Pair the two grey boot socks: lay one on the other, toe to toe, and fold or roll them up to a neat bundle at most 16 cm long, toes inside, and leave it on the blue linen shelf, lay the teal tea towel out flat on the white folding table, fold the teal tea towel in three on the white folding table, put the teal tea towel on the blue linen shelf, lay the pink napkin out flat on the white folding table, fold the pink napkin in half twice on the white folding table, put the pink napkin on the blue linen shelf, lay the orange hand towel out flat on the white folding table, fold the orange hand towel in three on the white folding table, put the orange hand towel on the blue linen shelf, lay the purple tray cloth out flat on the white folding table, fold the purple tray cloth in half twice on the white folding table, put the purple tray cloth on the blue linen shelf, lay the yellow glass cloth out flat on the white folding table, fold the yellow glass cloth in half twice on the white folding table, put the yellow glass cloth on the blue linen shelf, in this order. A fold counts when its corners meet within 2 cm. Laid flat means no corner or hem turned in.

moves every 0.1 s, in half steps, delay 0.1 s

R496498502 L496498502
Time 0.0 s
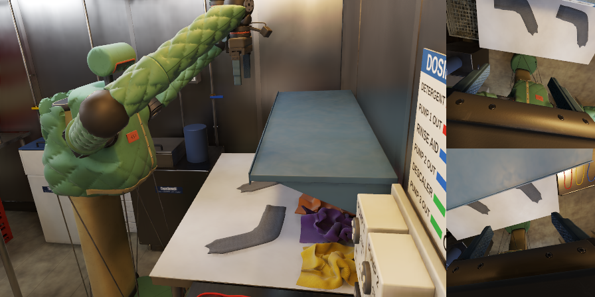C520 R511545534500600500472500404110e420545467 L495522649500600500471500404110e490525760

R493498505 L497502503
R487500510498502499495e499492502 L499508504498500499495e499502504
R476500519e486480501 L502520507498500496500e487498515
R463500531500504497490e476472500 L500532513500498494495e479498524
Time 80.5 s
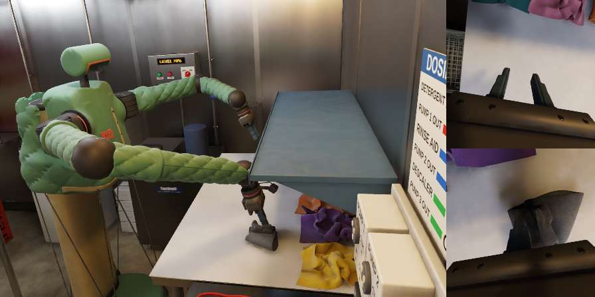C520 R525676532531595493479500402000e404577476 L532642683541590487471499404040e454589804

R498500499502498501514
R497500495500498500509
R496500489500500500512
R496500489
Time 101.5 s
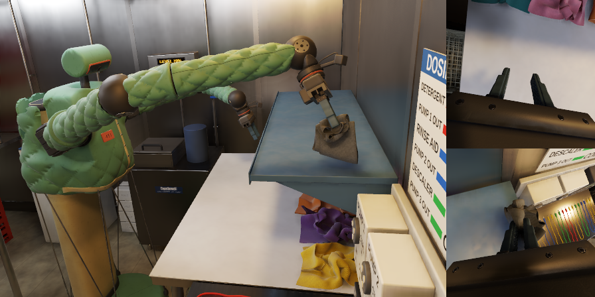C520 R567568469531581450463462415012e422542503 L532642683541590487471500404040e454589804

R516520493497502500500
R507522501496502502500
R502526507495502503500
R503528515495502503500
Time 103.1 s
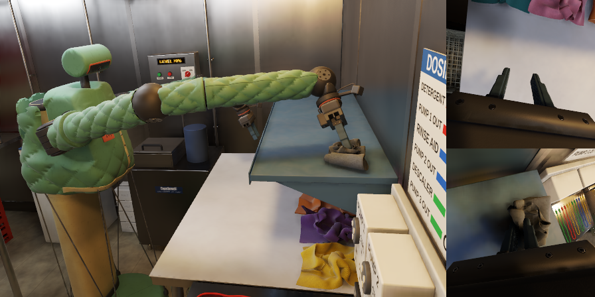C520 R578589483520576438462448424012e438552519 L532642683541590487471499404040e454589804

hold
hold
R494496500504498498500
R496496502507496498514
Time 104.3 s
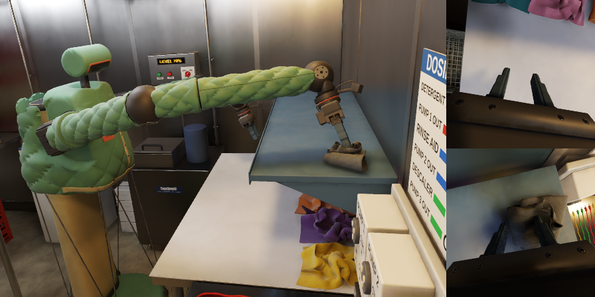C520 R579589487530587460468469410049e434552513 L532642683541590487471499404040e454589804

R500498516513494498500
R500498518508496499500
R503494524506498500500
R504492527504498498503
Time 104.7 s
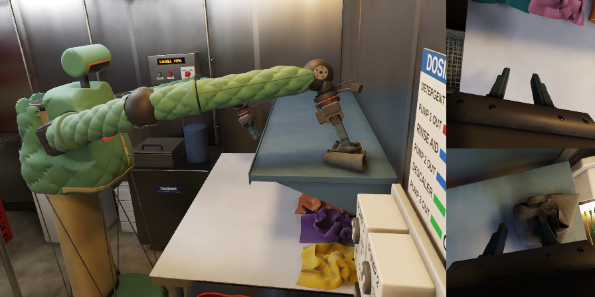C520 R580589490532589469472478407052e434553512 L532642683541590487471500404040e454589804

R501490527
R496490523504498498500
R496484523
R495478522506498500500
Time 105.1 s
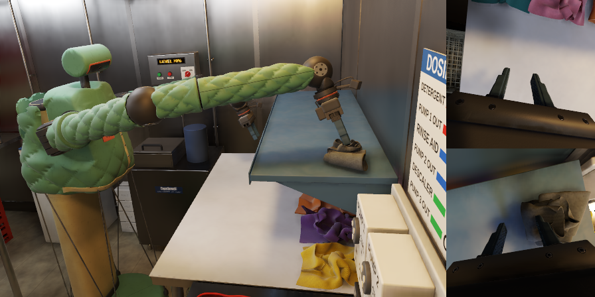C520 R581588496533590472473480406055e434553513 L532642683541590487471499404040e454589804

R492466525507498498500
R486456522507498498500
R482452518507496498500
R477454512507496498500
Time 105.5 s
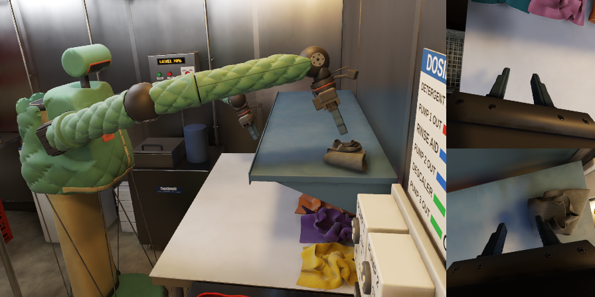C520 R580580502535591476474485405055e433550513 L532642683541590487471499404040e454589804

R462452504507498498500
R448452500508500499500
R437450494507500501500
R433452493507500501500
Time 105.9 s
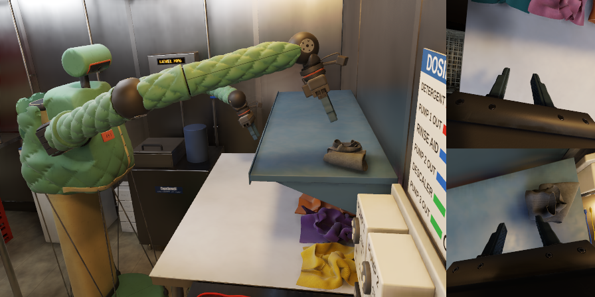C520 R572570503536591481475490404055e427545507 L532642683541590487471499404040e454589804

R428454492507500501500
R431458491506500500500
R448470493504500501500
R467478496504500501500e497496500
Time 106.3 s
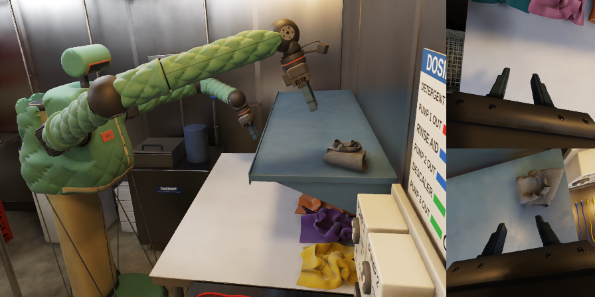C520 R558561501536592485475494403055e415541496 L532642683541590487471499404040e454589804

R484492500
hold
R496498499
hold
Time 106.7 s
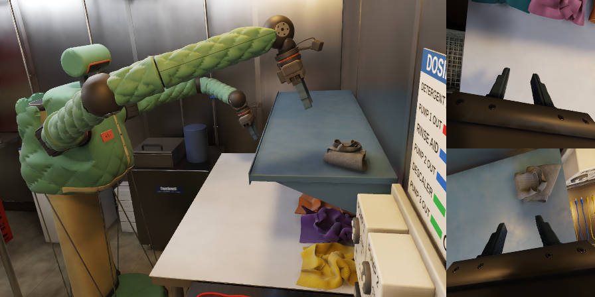C520 R555560501535592486475495403055e411539494 L532642683541590487471499404040e454589804

hold
hold
R494496498
R494496498
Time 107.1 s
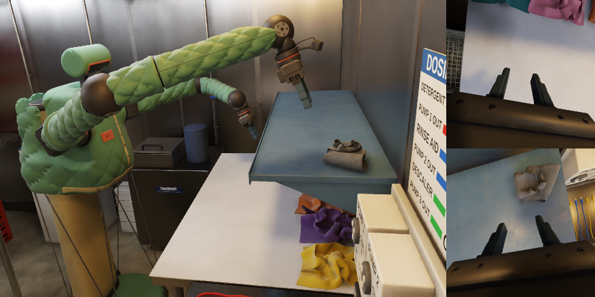C520 R555560501535593486475495403055e411539494 L532642683541590487471500404040e454589804

hold
hold
R504504495500500500505
R512514492499500502508
R526526485497500500500
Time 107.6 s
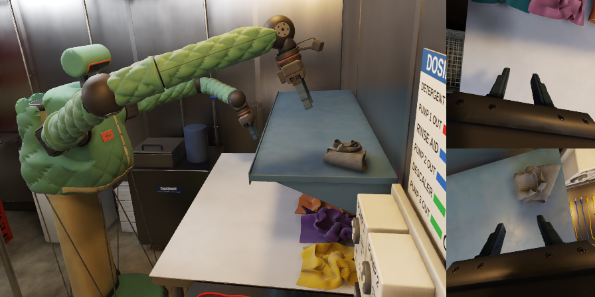C520 R556560500535593486475495403063e411539494 L532642683541590487471499404040e454589804

R537534481497500500505
R542542475497500500500
R543546474497500500504
R538548474
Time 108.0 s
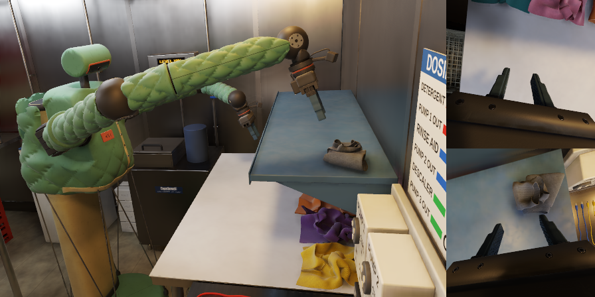C520 R565569496534593484475493403072e419543499 L532642683541590487471499404040e454589804

R531542479498500499500
R521538484
R515534492498500499500
R512536495
